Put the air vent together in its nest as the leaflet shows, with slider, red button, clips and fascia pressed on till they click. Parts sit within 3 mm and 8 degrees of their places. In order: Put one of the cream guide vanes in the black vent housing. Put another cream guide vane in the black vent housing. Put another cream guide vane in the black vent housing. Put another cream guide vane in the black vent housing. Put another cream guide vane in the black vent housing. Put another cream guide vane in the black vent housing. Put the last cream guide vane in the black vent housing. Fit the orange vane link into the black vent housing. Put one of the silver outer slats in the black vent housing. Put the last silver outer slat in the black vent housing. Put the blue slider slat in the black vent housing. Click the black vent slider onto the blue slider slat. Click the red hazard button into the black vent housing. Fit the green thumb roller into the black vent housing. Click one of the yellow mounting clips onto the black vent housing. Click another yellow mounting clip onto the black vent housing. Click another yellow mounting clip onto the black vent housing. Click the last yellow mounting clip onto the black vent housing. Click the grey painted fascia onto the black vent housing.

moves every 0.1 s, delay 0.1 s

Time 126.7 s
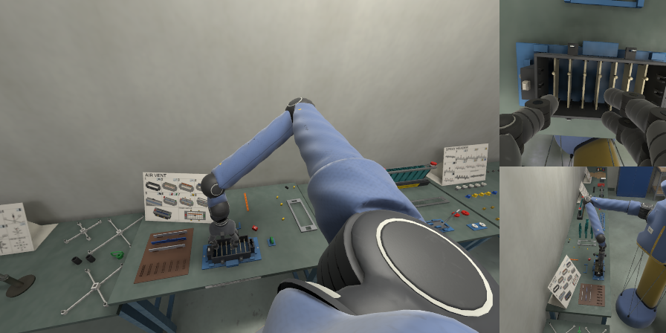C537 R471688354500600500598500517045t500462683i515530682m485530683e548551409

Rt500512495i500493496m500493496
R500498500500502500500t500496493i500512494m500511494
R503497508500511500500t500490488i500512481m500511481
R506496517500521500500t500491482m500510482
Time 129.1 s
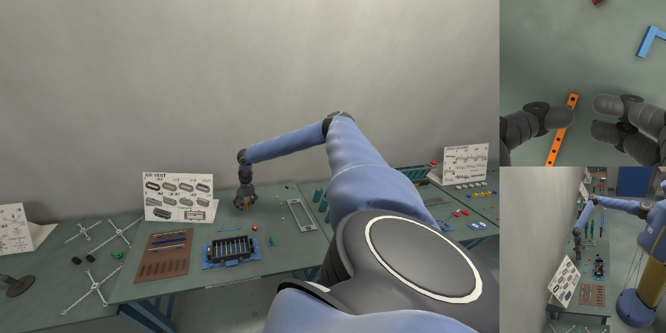C537 R495705427500600499405500469016t500480658i515519660m485518660e585563402

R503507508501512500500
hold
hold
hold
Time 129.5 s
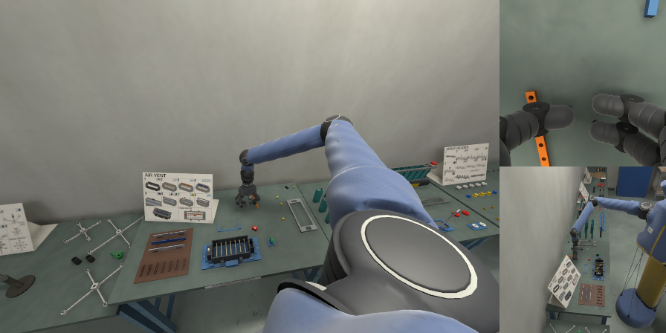C537 R496708431500600500401500484016t500480658i515519660m485518660e584565401

hold
hold
R510498502500496500500
R522497506500493500500e513495496
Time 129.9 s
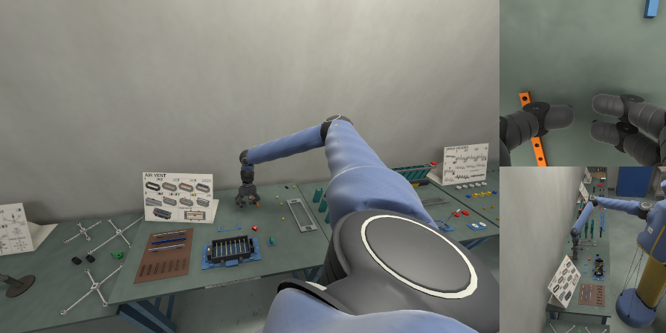C537 R498708431500600500402500482016t500480658i515519660m485518660e586565401

R533496510500490501500
R536496512500489501500
R532499510500490500500
R520501506501493500500
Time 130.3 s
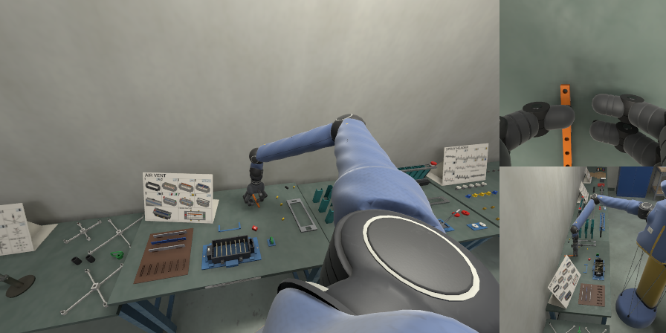C537 R511708437499600500405499468016t500480658i515519660m485518660e595563398

R509501502
R503499500
R500498499500500499500
hold
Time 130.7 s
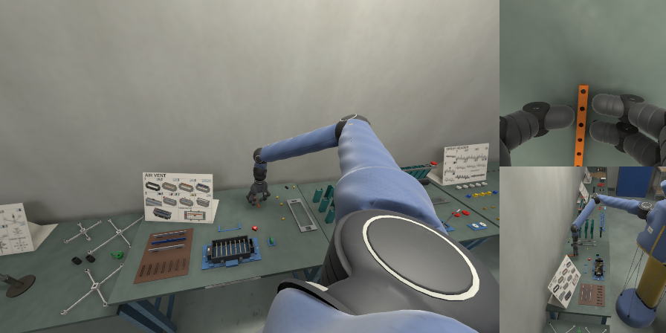C537 R513708437500600500406500465016t500480658i515519660m485518660e596563397

hold
hold
hold
R500507499
R500516499
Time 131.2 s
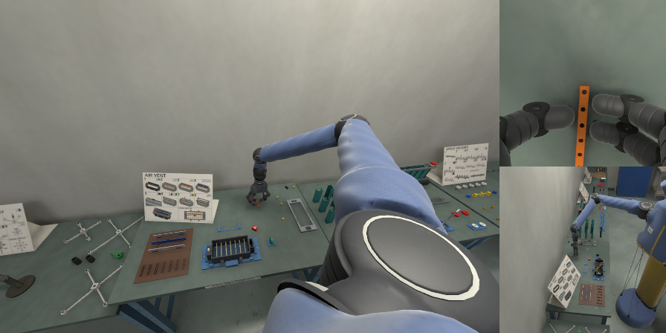C537 R513708437500600500406500465016t500480658i515519660m485518660e596563397

R500518499
R499512499e492504503
R499505499
R499500498
